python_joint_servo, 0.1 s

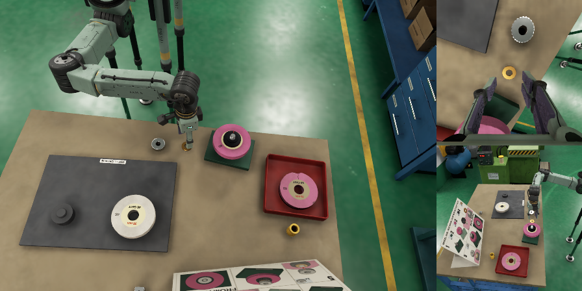R joints 0 104 -79 90 104 -100 -28, 598 386 65, 0 0 -100, -87 -50 0, 50. Torso joints 577. Camera 1104 543 951, -49 -5 -87, -22 97 7
arm.servo_j([0.008, 1.813, -1.385, 1.564, 1.813, -1.752, -0.494])
arm.gripper.move(0.050)
torso.move(0.577)

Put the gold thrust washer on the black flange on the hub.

arm.servo_j([0.013, 1.795, -1.402, 1.582, 1.797, -1.732, -0.488])
